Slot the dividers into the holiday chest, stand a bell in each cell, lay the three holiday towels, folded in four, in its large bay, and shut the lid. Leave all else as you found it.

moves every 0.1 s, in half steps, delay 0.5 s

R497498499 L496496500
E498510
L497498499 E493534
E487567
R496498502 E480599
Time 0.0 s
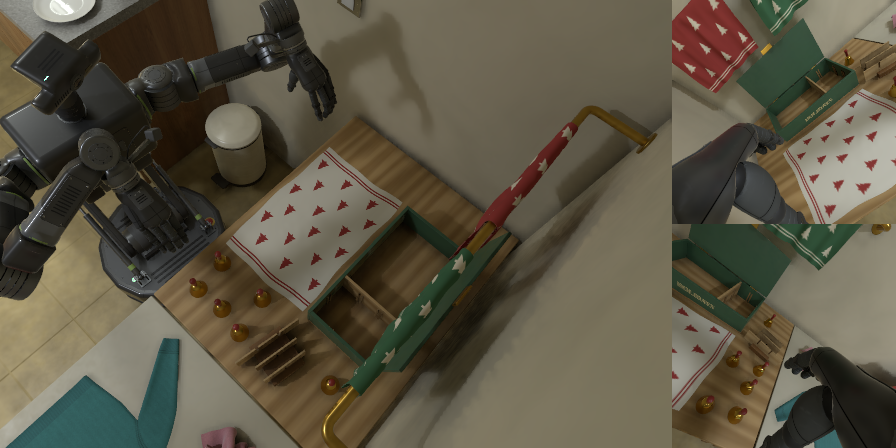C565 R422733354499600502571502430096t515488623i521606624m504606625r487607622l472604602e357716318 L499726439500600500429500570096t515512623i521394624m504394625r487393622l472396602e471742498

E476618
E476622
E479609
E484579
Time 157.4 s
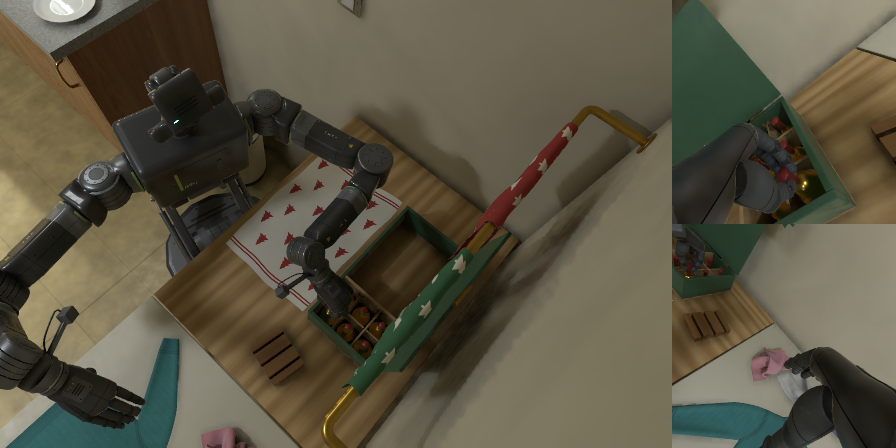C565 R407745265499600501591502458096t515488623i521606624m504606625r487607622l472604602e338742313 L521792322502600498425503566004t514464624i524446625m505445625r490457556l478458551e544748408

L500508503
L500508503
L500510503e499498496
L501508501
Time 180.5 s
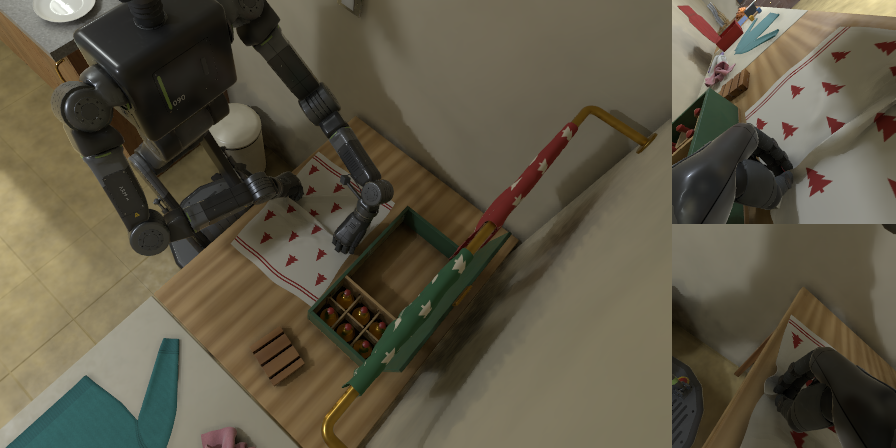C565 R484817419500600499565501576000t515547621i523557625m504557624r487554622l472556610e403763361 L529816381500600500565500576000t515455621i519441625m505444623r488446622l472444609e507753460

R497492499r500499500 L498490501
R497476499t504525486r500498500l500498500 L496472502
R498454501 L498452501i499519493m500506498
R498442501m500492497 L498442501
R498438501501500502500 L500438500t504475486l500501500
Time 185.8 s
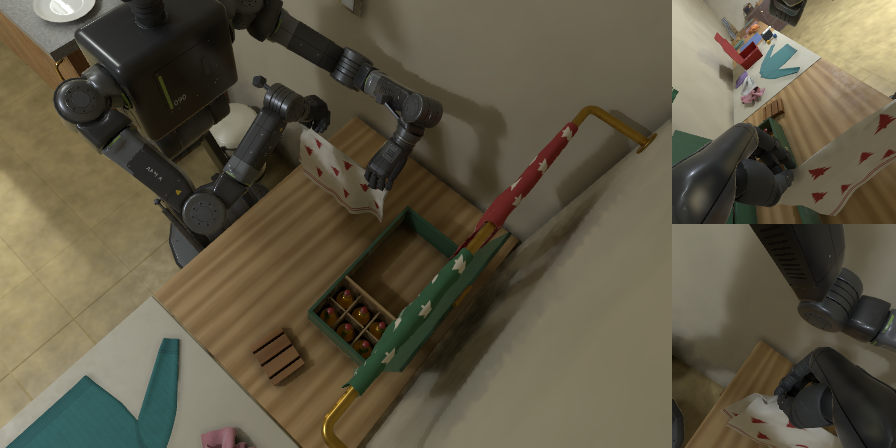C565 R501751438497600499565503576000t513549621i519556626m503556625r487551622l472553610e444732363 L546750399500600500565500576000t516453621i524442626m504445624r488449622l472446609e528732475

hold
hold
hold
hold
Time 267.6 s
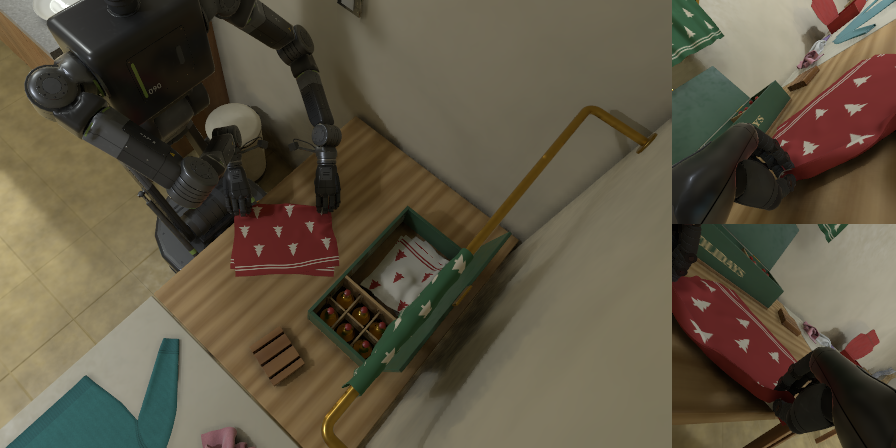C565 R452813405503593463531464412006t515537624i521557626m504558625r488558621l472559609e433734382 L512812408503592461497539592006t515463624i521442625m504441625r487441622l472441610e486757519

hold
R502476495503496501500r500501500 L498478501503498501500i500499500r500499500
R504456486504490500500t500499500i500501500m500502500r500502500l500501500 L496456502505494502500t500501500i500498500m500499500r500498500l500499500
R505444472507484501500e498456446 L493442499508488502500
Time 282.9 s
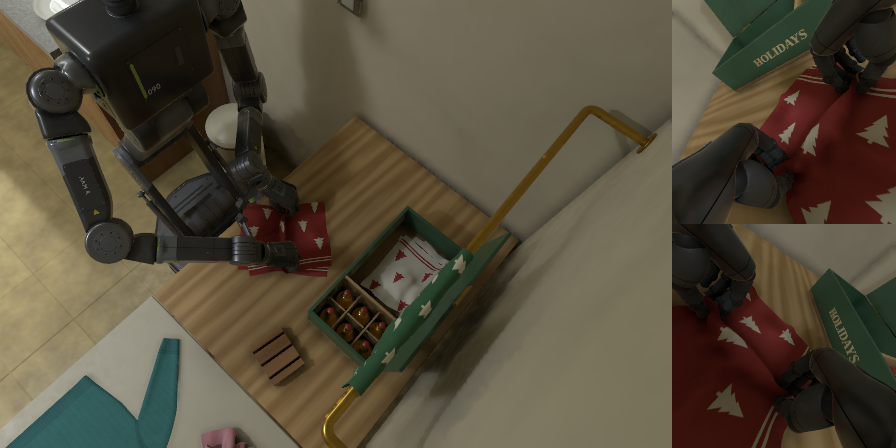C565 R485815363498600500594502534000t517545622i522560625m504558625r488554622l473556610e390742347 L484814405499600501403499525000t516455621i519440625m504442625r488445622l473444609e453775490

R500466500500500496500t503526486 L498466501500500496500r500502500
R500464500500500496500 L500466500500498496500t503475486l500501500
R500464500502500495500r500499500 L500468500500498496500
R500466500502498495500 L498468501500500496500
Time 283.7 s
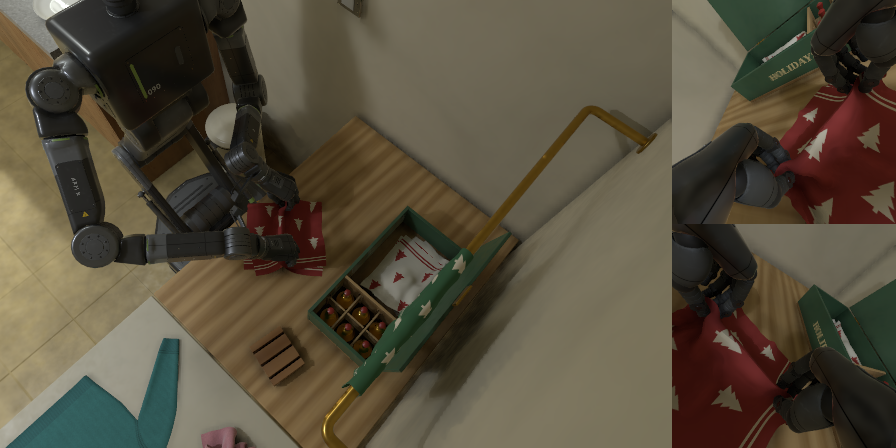C565 R485802363504600500594496534000t517544622i522560626m503558625r488553622l473555610e386738343 L485801404505600501403505524000t517455622i522441625m504442625r488446622l473445609e454775487

R501492502
hold
hold
hold
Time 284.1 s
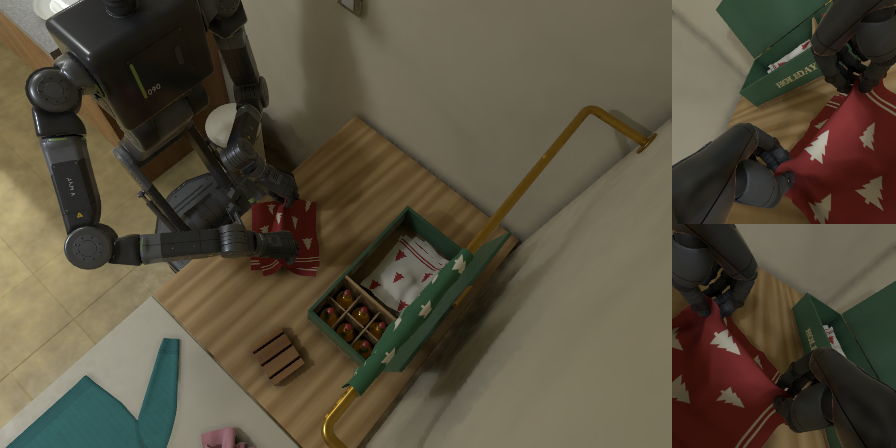C565 R485797363507600500594494534000t517544622i522560626m503558625r488552622l473554610e384737341 L484796404508600502403507524000t517455622i523441625m504442625r488447622l473446609e455774485

hold
R498484501498502496500 L503484501500502496500
R500470500499506494500 L506470499500506491500
R499454498500508488500 L510456497498508488500
R496448497500510487500 L512448498498510488500
R496444497500510487500 L512444498500512487500
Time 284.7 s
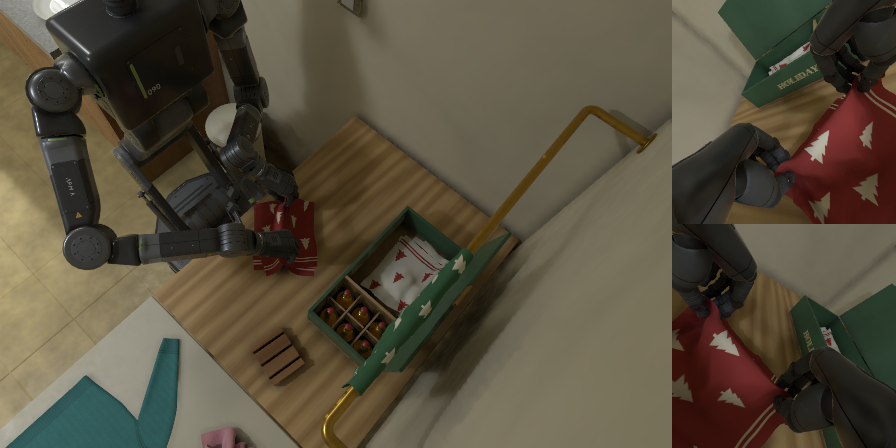C565 R485796363507600501594493534000t517544622i522560626m503558625r488552622l473554610e384736341 L484795404508600502403508524000t517455622i523441625m504442625r488447622l473446609e455774485

R499444498500512487500 L511444496500512487500
R500446500500514487500 L516446496498512488500e533490494
R498450501499514489500 L519450497499514489500
R499454503501516493500 L521456497500518491500
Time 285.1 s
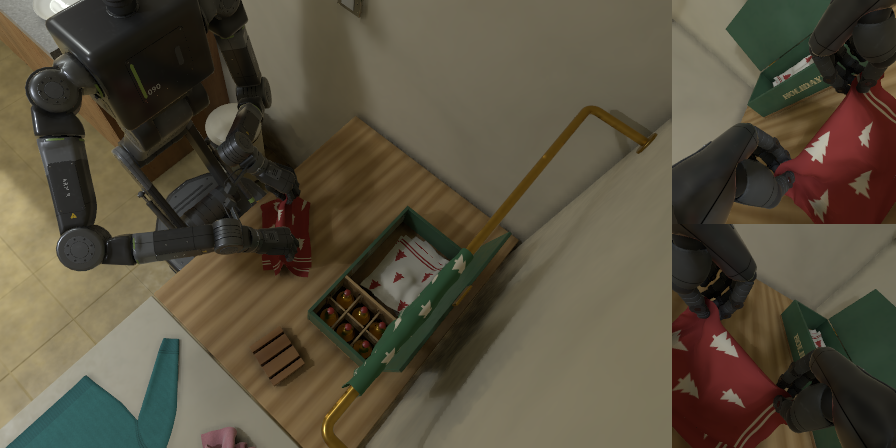C565 R485788362515599499595486529000t517544622i522560626m503558625r488552622l473554610e380735340 L487787404516599500406515529000t517455622i523441625m504442625r488447622l473446609e458774484

R500458504500518496500e497500499 L524458498499520494500
R500460509498520496500 L529460498498522496500
R503460510498522496500 L531462499499522498500
R502464512499524498500 L531466499499522498500
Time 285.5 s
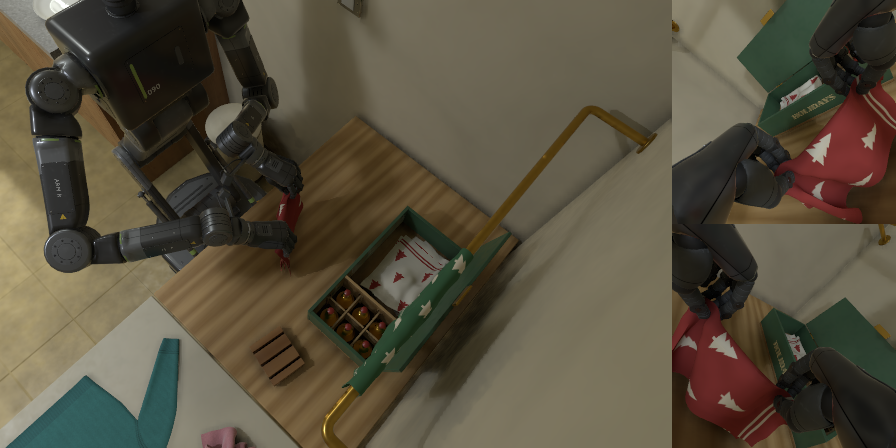C565 R485777362524597497595478520000t516545622i522560626m503558625r488552622l473554610e376735339 L490776402525597498410524538000t517455622i523440625m504442625r488447622l473446609e464772483

R501464511500524500500 L532466501499524498500
R502464512500524500500 L531466499499524498500
R502464512499524498500 L532464501500524500500
R502466512499524498500 L534462500500524500500
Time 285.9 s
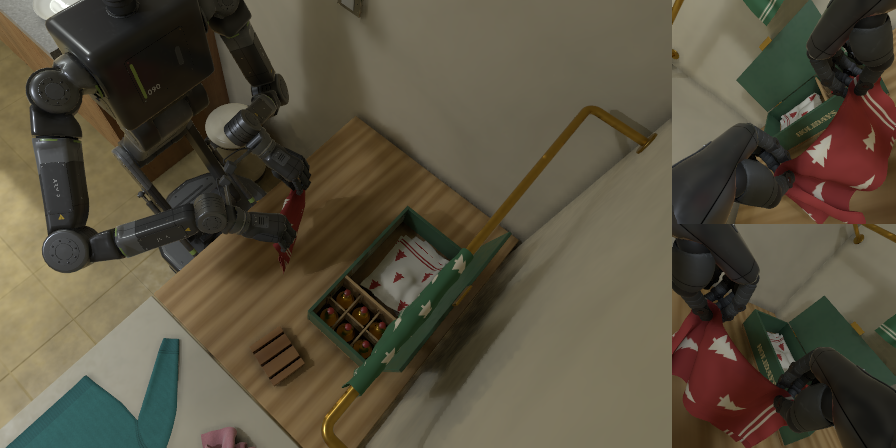C565 R485769363526596493596475507000t516545622i522560626m503558625r488552622l473554610e376736339 L496768401527596493418527551000t517455622i523440625m504442625r488447622l473446609e471769484

R502468512500524500500 L533462498497524499500
R502466512498524501500 L533464498497524499500
R501464511498524501500 L534464500500524500500
R501466511499522498500 L531466499500522500500e542472514
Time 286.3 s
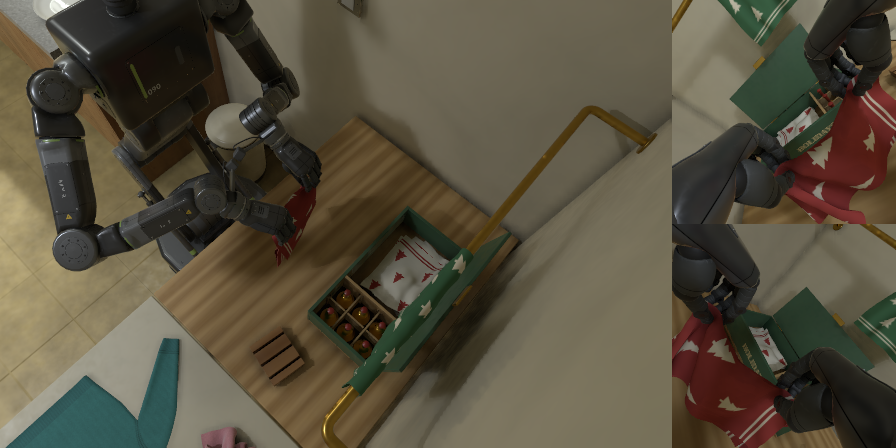C565 R485761365525596489596474490000t516545622i522560626m503558625r488552622l473554610e381739342 L502761400526596489428527564000t517455622i523440625m504442625r488447622l473446609e479766487

R503472510499520498500 L527468499499520498500
R502480508500514500500 L518476499499514498500
R501482506500510500500 L512484500500510500500
L504490500
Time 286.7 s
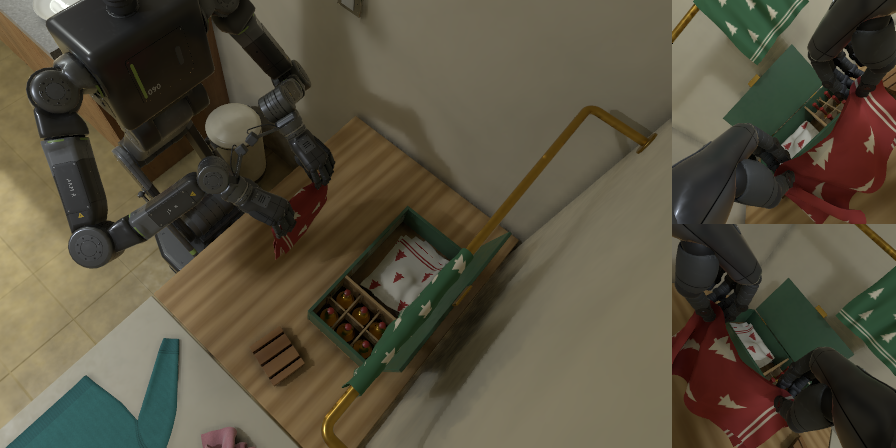C565 R486755367523596484593474473000t516544622i522560626m503558625r488552622l473554610e388740344 L510754399524596484441528576000t517455621i523440625m504442625r488447622l473446609e488761490

R496496502498502501500
R496498500
hold
hold
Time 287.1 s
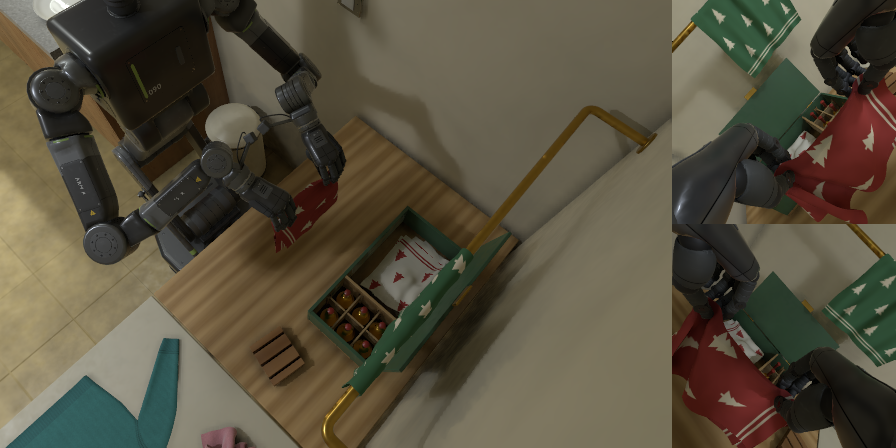C565 R486750368521596482589473463000t516544622i522560626m503558625r488552622l473554610e394740346 L514749398522596481450528582000t517455621i523440625m504442625r488447622l473446609e493757491

hold
hold
R497498499
hold
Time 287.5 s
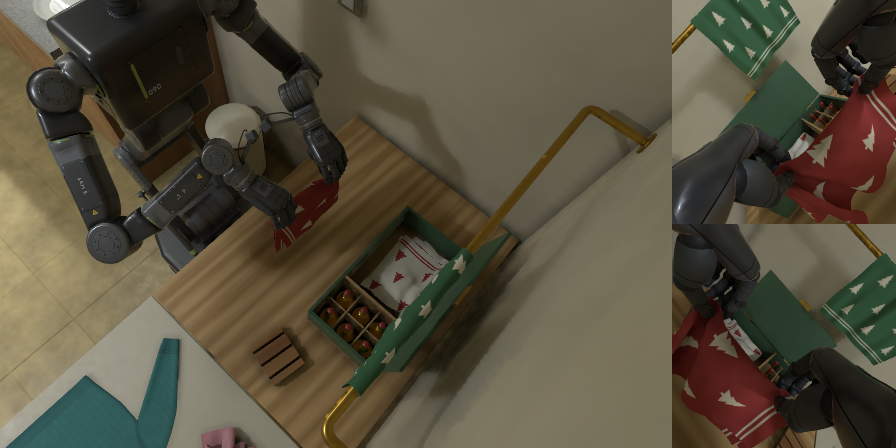C565 R486750368521596481589473462000t516545622i522560626m503558625r488552622l473554610e395740347 L514748398522596481450528582000t517455621i523440625m504442625r488447622l473446609e494756491

hold
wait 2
Le487510493
Le465526478
Le447538465
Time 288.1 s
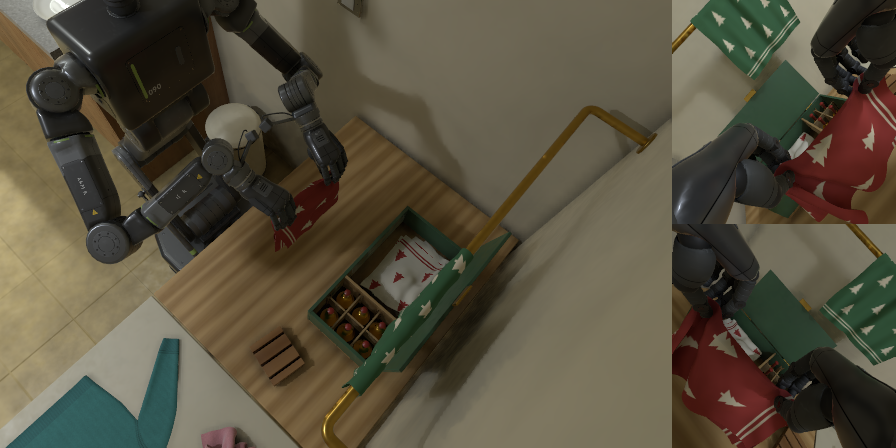C565 R486750368521596481589473462000t516545622i522560626m503558625r488552622l473554610e394739347 L514748398522596481450528582000t517455621i523440625m504442625r488447622l473446609e493756491

Le440538457
Le438534454
Le437530450
Le437524450
hold
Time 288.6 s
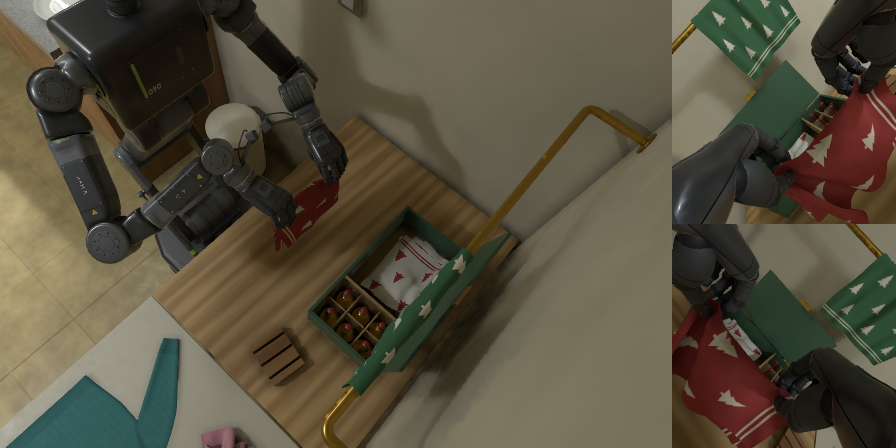C565 R486750368521596481589473462000t516545622i522560626m503558625r488552622l473554610e394739347 L514748398522596481450528582000t517455621i523440625m504442625r488447622l473446609e487761487

Le483504486
hold
hold
hold
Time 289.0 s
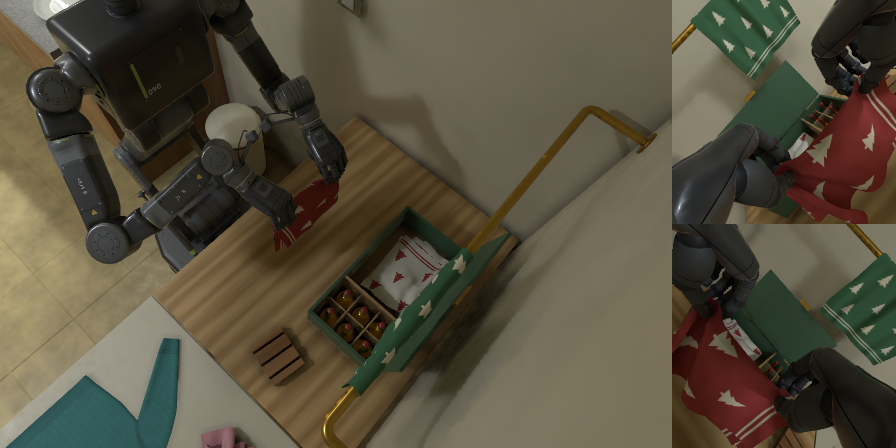C565 R486750368521596481589473462000t516545622i522560626m503558625r488552622l473554610e394739347 L514748398522596481450528582000t517455621i523440625m504442625r488447622l473446609e474767478

hold
hold
B503502500
B512508500
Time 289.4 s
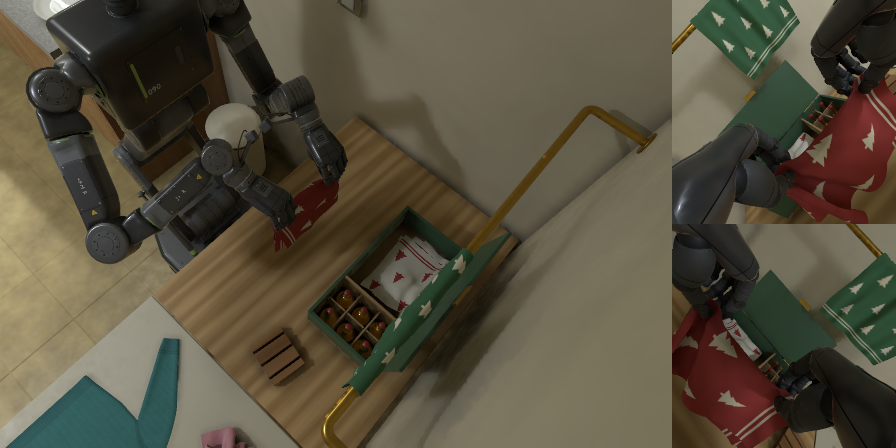C565 R486750368521596481589473462000t516545622i522560626m503558625r488552622l473554610e394739347 L514749398522596481450528582000t517455621i523440625m504442625r488447622l473446609e472768476

B524516500
B535524501
B543530501
B547532501
B548533500
B546531500
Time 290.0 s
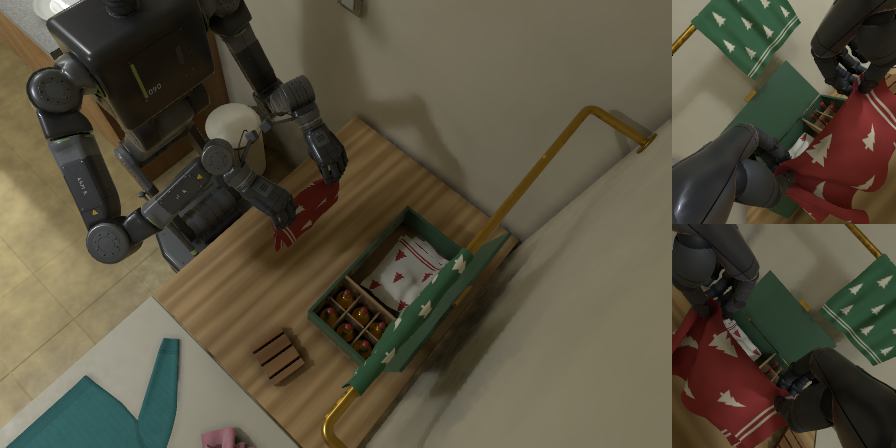C565 R488749368522596481588473462000t516545622i522560626m503558625r488552622l473554610e400739346 L516748398523595481450529582000t517455621i523440625m504442625r488447622l473446609e478768475

B539526500
B530520501
B518513501
hold
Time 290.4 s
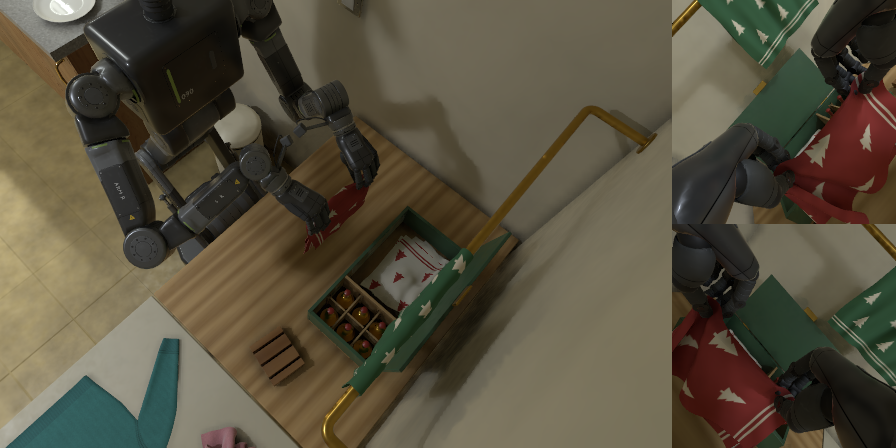C565 R513750366521596481589473463000t516545622i522560626m503558625r488552622l473554610e424739343 L542749396522596481450528582000t517455621i523440625m504442625r488447622l473446609e502768473

hold
hold
hold
hold
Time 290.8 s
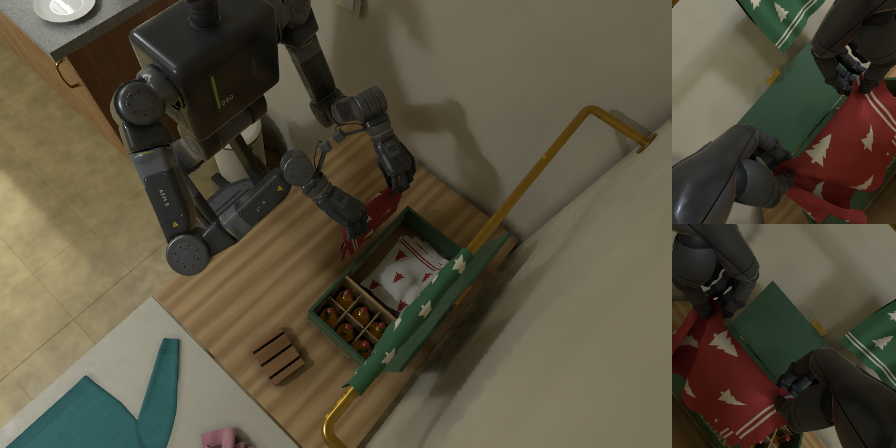C565 R532750363521596481589474463000t516545622i522560626m503558625r488552622l473554610e440739341 L560749393522596481450528582000t517455621i523440625m504442625r488447622l473446609e517768471

hold
hold
hold
hold
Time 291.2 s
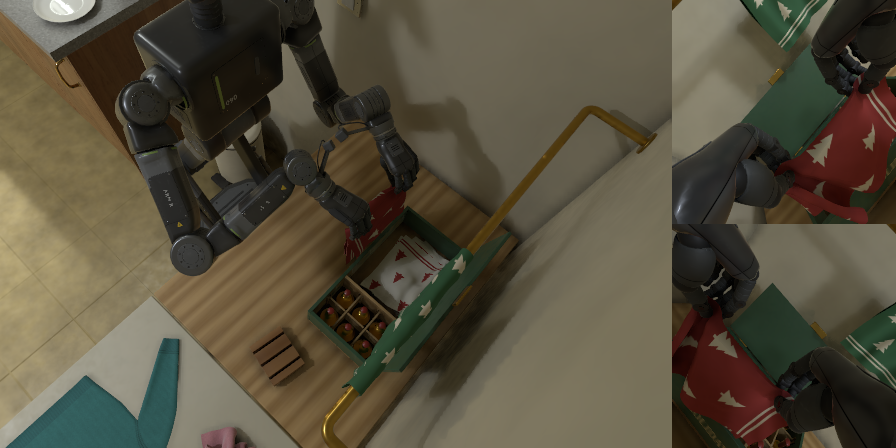C565 R531749364521596481589473463000t516545622i522560626m503558625r488552622l473554610e440739341 L559748394523595481450528582000t517455621i523440625m504442625r488447622l473446609e517768471

hold
hold
hold
hold
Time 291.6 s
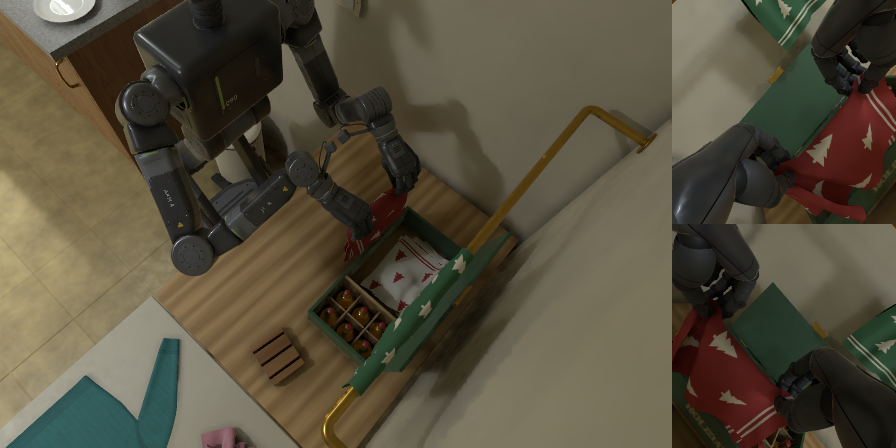C565 R533750363521596481589473463000t516545622i522560626m503558625r488552622l473554610e441739341 L561749393522596481450528582000t517455621i523440625m504442625r488447622l473446609e518768471

hold
R498498501 L498498501
hold
hold
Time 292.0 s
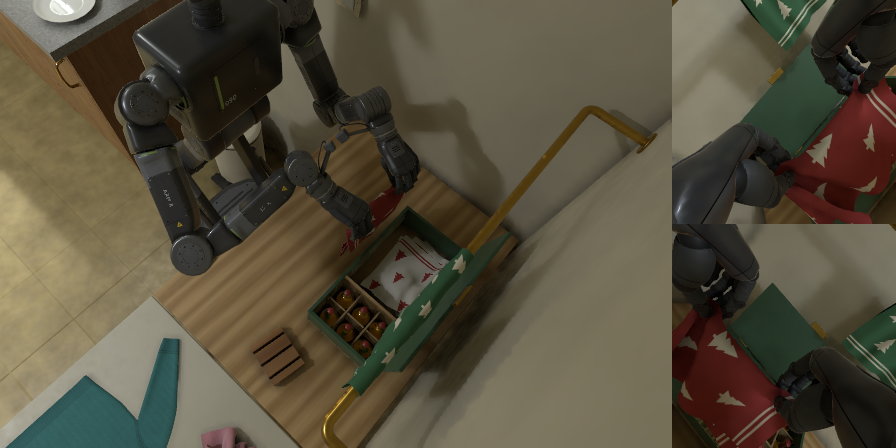C565 R532750363521596481589473463000t516545622i522560626m503558625r488552622l473554610e441739341 L560748393522596481450528582000t517455621i523440625m504442625r488447622l473446609e518768471

hold
hold
hold
hold
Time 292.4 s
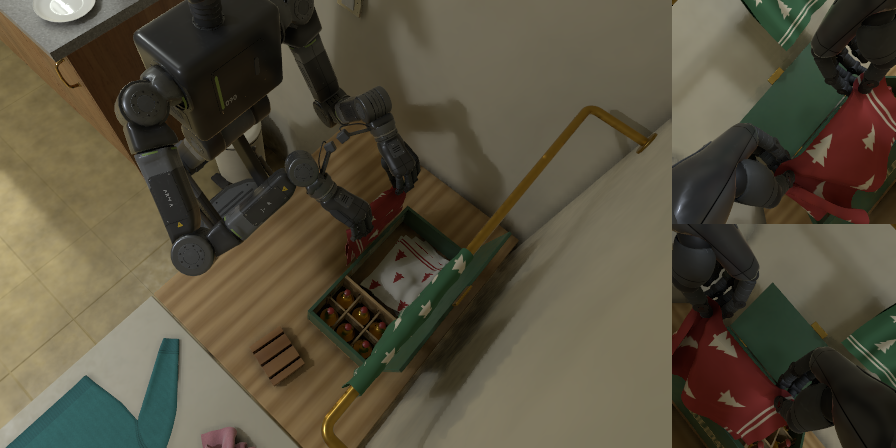C565 R532750363521596481589473463000t516545622i522560626m503558625r488552622l473554610e441739341 L560749393522596481450528582000t517455621i523440625m504442625r488447622l473446609e518768471

hold
hold
hold
hold
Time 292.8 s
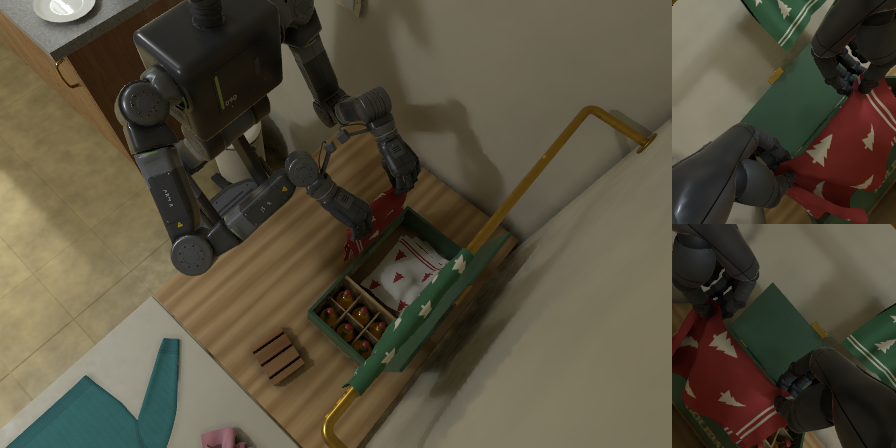C565 R532750363521596481589473463000t516545622i522560626m503558625r488552622l473554610e441739341 L560749393522596481450528582000t517455621i523440625m504442625r488447622l473446609e518768471

hold
hold
hold
hold
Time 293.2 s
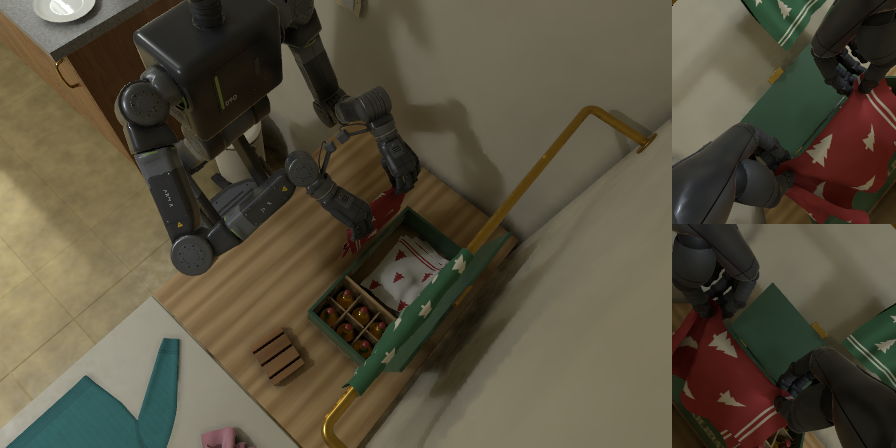C565 R532750363521596481589473463000t516545622i522560626m503558625r488552622l473554610e441739341 L560749393522596481450528582000t517455621i523440625m504442625r488447622l473446609e518768471

hold
hold
hold
hold
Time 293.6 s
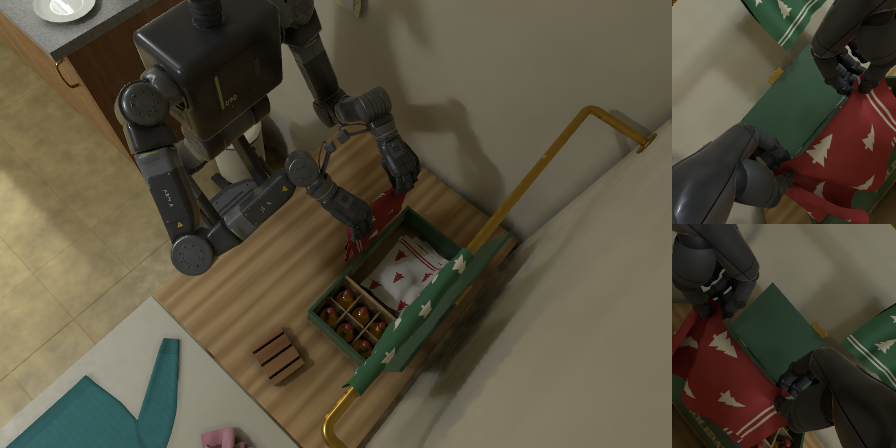C565 R532750363521596481589473463000t516545622i522560626m503558625r488552622l473554610e441739341 L560749393522596481450528582000t517455621i523440625m504442625r488447622l473446609e518768471

hold
hold
hold
hold
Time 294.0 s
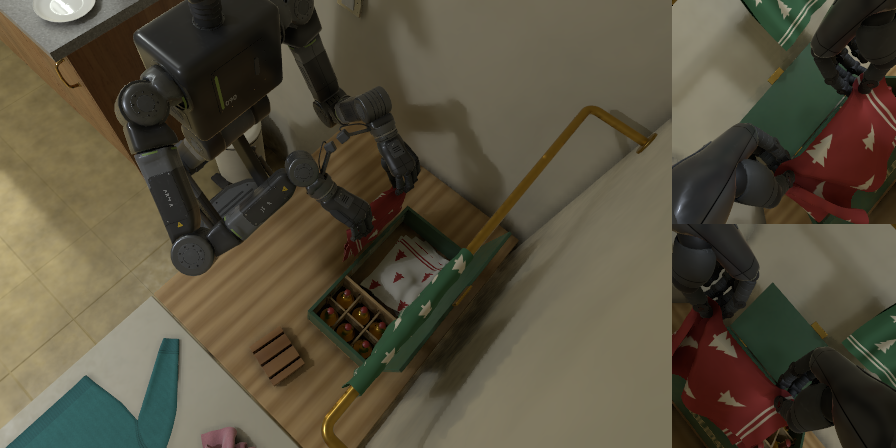C565 R532750363521596481589473463000t516545622i522560626m503558625r488552622l473554610e441739341 L560749393522596481450528582000t517455621i523440625m504442625r488447622l473446609e518768471

hold
hold
hold
hold
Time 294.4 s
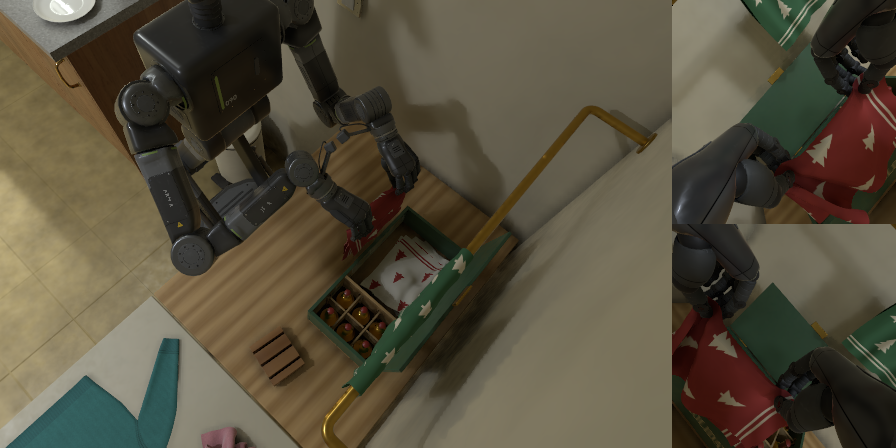C565 R532750363521596481589473463000t516545622i522560626m503558625r488552622l473554610e441739341 L560749393522596481450528582000t517455621i523440625m504442625r488447622l473446609e518768471

hold
hold
hold
hold
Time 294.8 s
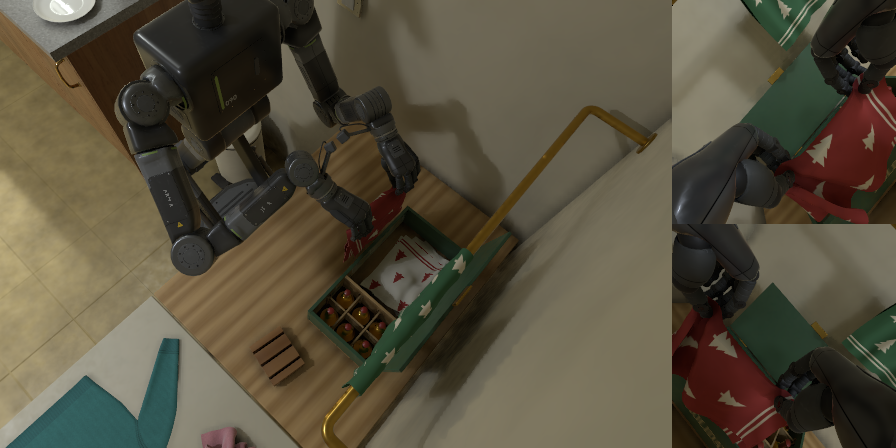C565 R532750363521596481589473463000t516545622i522560626m503558625r488552622l473554610e441739341 L560749393522596481450528582000t517455621i523440625m504442625r488447622l473446609e518768471

hold
hold
R507498496 L509498495e513494502
R517500489 L519498490e525488505
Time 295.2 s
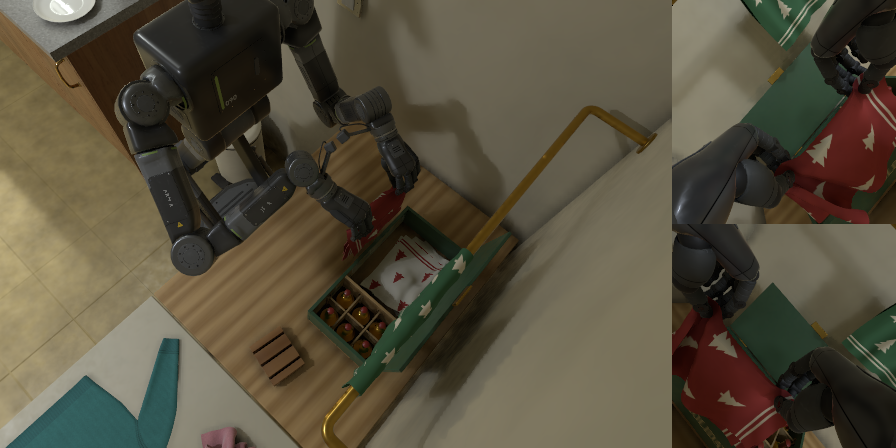C565 R532750363521596481589473463000t516545622i522560626m503558625r488552622l473554610e441739341 L560749393522596481450528582000t517455621i523440625m504442625r488447622l473446609e518768471

R526500481 L530498484e538484507
R532500476 L532500478e544480510
R534498475 L535500477e546476509
R534498475 L533500478e534480500
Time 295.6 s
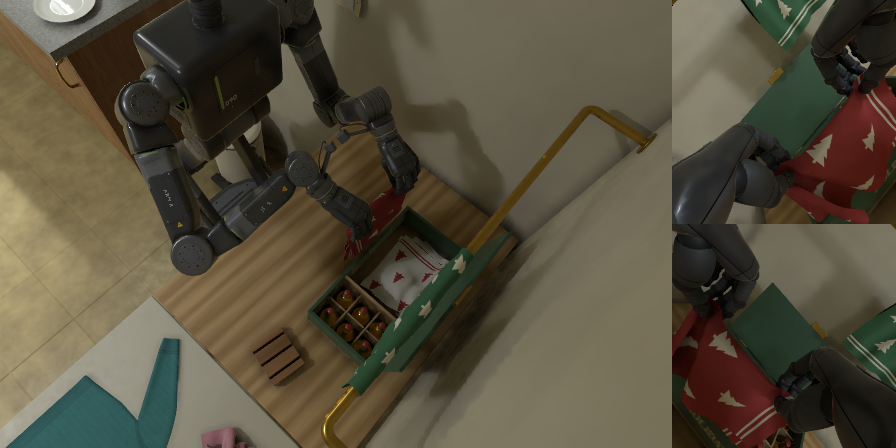C565 R532750363521596481589473463000t516545622i522560626m503558625r488552622l473554610e441739341 L560749393522596481450528582000t517455621i523440625m504442625r488447622l473446609e518767471

R532500476 L531500477
R531504477 L529502478
R527506479501502497500 L525504480
R522512481 L523512483
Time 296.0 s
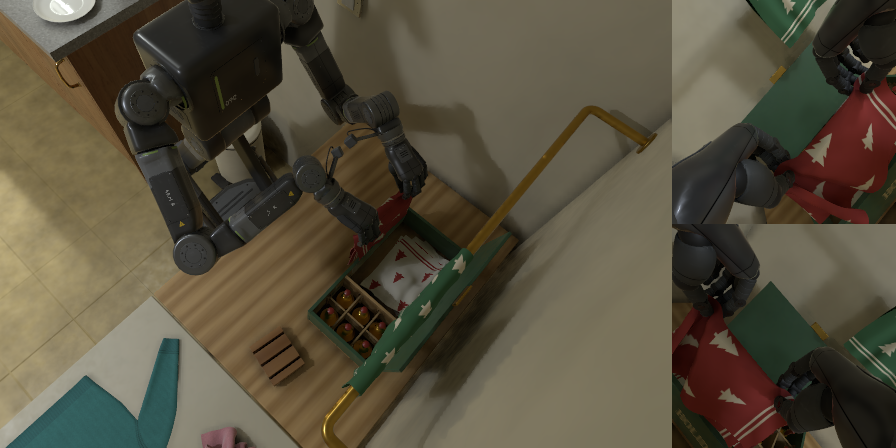C565 R538750359521596481589474463000t516545622i522560626m503558625r488552622l473554610e443738341 L567749389522596481450528582000t517455621i523440625m504442625r488447622l473446609e527763472

R515520485 L517520486e508494507
R509528491500500500500 L510526490e507498512
R505534497 L504532495
R501538502 L500540500
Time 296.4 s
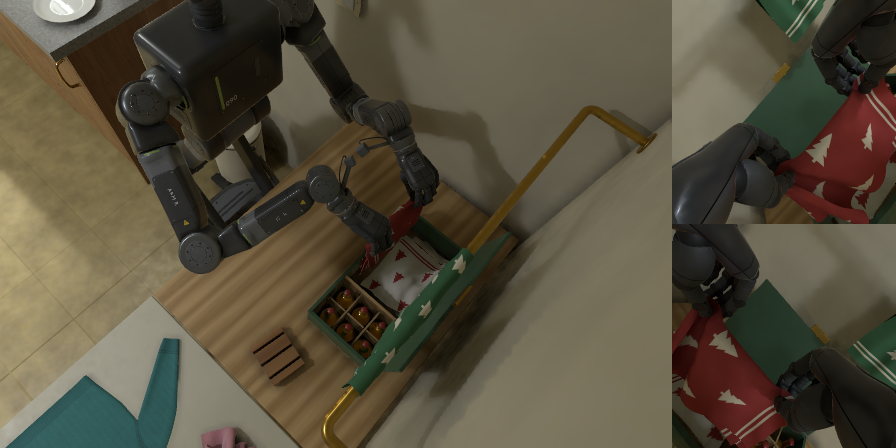C565 R546751354521596481589474463000t516545622i522560626m503558625r488552622l473554610e446737342 L573750384522596481450528582000t517455621i523440625m504442625r488447622l473446609e530760470

R494538506 L496538505
R490538507 L492538506500502500500
R487536509 L489536508
R485534510 L487536509
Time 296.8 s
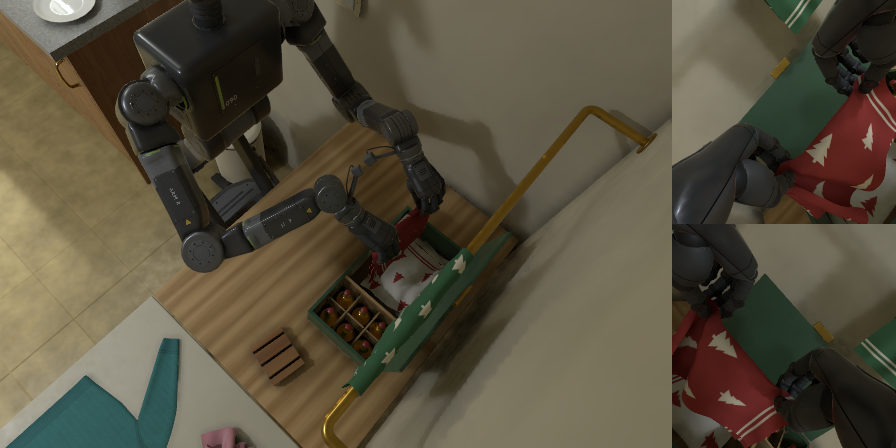C565 R549756351521596482589473462000t516545622i522560626m503558625r488552622l473554610e446738343 L577755381522596481450528582000t517455621i523440625m504442625r488447622l473446609e531760471

R485534510 L485534510
R489534508e488512504 L487534509
R494534506e491508505 L492532507
R499532503e494508506 L499530503
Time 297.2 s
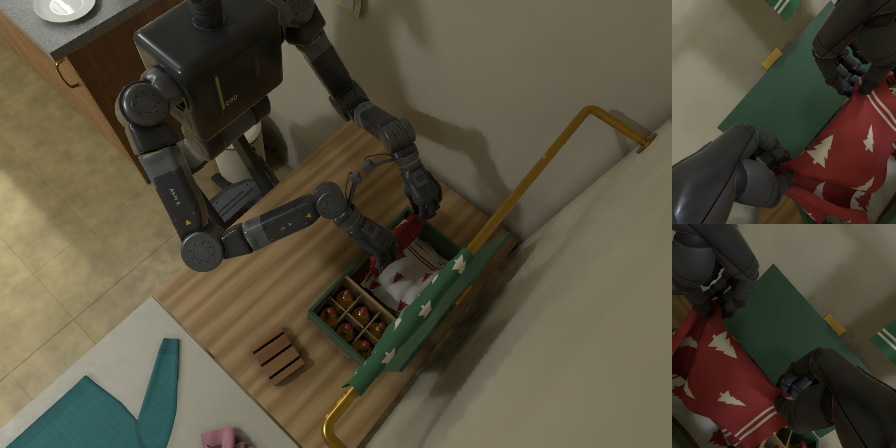C565 R548765352521596482589473462000t516545622i522560626m503558625r488552622l473554610e444743345 L576763381522596481450528582000t517455621i523440625m504442625r488447622l473446609e528763475

R502526499 L502524499
R501518497 L502516499
L500506500
hold
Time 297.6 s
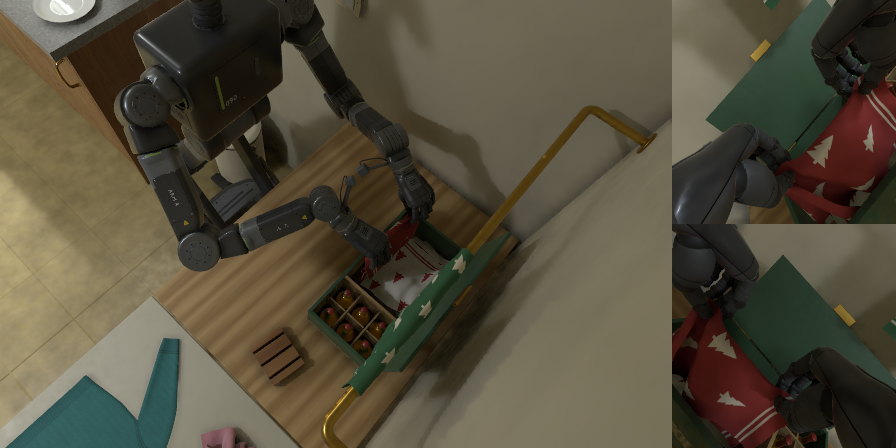C565 R546772353521596482589473462000t516545622i522560626m503558625r488552622l473554610e441745346 L574771383522596481451528582000t517455621i523440625m504442625r488447622l473446609e524766479

hold
hold
L498498501
hold
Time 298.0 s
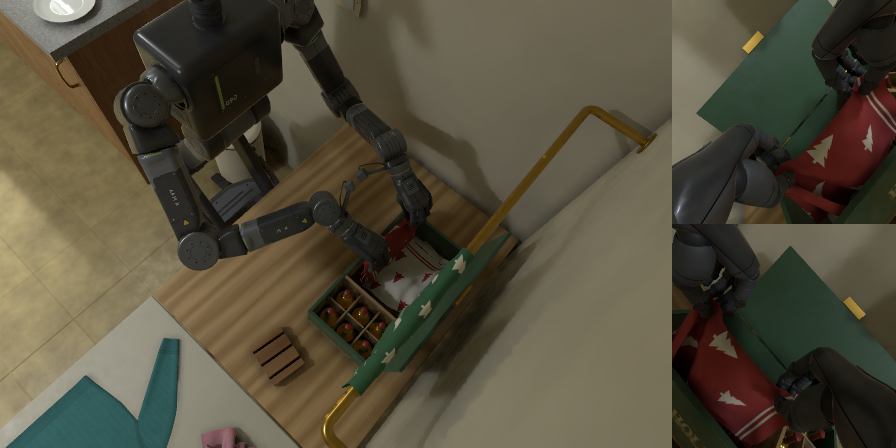C565 R546778353521596482589473462000t516545622i522560626m503558625r488552622l473554610e440747347 L574776383522596481451528582000t517455621i523440625m504442625r488447622l473446609e523766480

hold
R498498501
L497496499
hold
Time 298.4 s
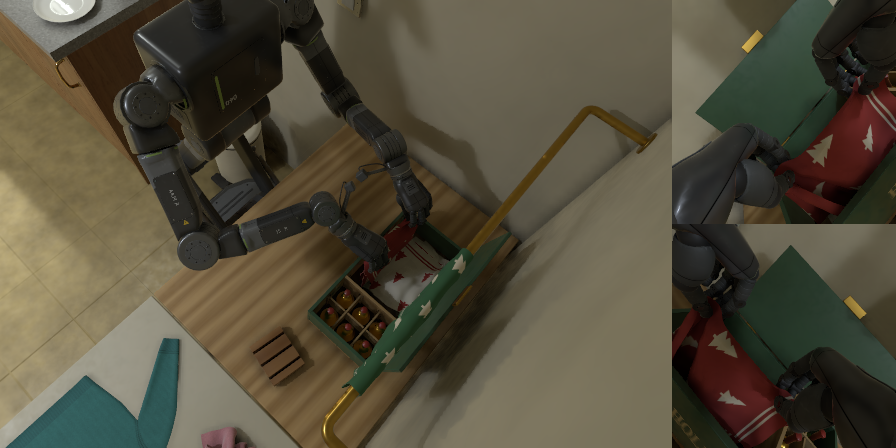C565 R546778353521596482589473462000t516545622i522560626m503558625r488552622l473554610e440747347 L574776383522596481451528582000t517455621i523440625m504442625r488447622l473446609e523767480

hold
hold
hold
R500498500 L498500501
R504502498 L502504499
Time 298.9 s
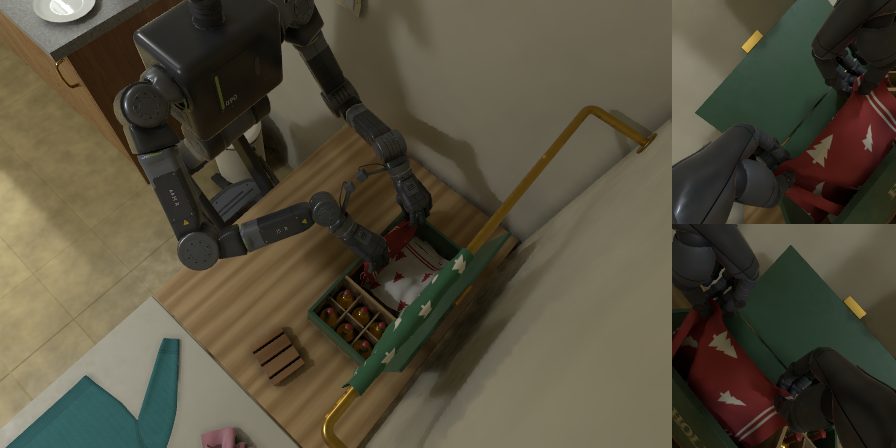C565 R546778353521596482588473462000t516545622i522560626m503558625r488552622l473554610e440747347 L574776383522596481450528582000t517455621i523440625m504442625r488447622l473446609e523766479

R504504495 L504506498
R504504495 L505506497
R504504495 L504506495
R505506497 L504506495
R505506497 L505506497
R505506497 L505508497
R505504497 L505508497497500499500
